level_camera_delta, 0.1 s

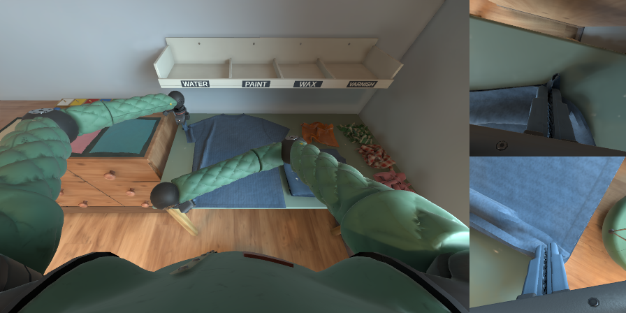R -190 676 277, 17 93 33, 63 16 -76, 2. L -318 698 770, 0 100 0, 0 0 100, 3. Base. Head 0 52. Camera 1481, 0 79 61, 100 0 0

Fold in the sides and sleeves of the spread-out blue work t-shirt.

R500500500500500500498 L500500500500500500532 B500500500
